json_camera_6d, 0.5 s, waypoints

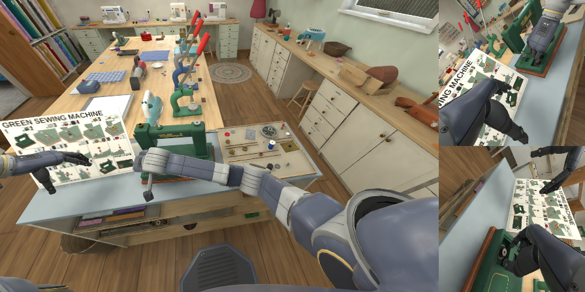R -279 96 621, 4 23 97, -99 -8 6, 16, tips 15 25 124, 15 68 126, 6 44 74, -10 41 66, -21 39 60. L -508 103 499, 0 64 77, -45 68 -58, 96, tips 15 12 123, 21 -106 124, 4 -106 125, -13 -107 122, -28 -104 102. Base. Head -11 50. Camera 624, 0 -64 -76
{"right": {"position": [-0.279, 0.096, 0.621], "rotation": [-0.095, 0.970, -0.224, -0.994, -0.083, 0.064], "gripper": 0.016, "thumb": [0.015, 0.025, 0.124], "index": [0.015, 0.068, 0.126], "middle": [0.006, 0.044, 0.074], "ring": [-0.010, 0.041, 0.066], "little": [-0.021, 0.039, 0.060]}, "left": {"position": [-0.508, 0.103, 0.499], "rotation": [0.894, 0.344, -0.286, -0.447, 0.684, -0.576], "gripper": 0.096, "thumb": [0.015, 0.012, 0.123], "index": [0.021, -0.106, 0.124], "middle": [0.004, -0.106, 0.125], "ring": [-0.013, -0.107, 0.122], "little": [-0.028, -0.104, 0.102]}, "base": [0.000, 0.000, 0.000], "head": [-0.200, 0.869]}

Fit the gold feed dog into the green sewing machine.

{"right": {"position": [-0.222, 0.100, 0.586], "rotation": [-0.116, 0.975, -0.188, -0.991, -0.101, 0.086], "gripper": 0.017, "thumb": [0.015, 0.024, 0.125], "index": [0.015, 0.070, 0.126], "middle": [0.006, 0.044, 0.074], "ring": [-0.010, 0.040, 0.066], "little": [-0.021, 0.039, 0.060]}, "left": {"position": [-0.507, 0.103, 0.499], "rotation": [0.894, 0.344, -0.285, -0.447, 0.684, -0.576], "gripper": 0.096, "thumb": [0.015, 0.012, 0.123], "index": [0.021, -0.106, 0.124], "middle": [0.004, -0.106, 0.125], "ring": [-0.013, -0.107, 0.122], "little": [-0.028, -0.104, 0.102]}, "base": [0.000, 0.000, 0.000], "head": [-0.199, 0.869]}
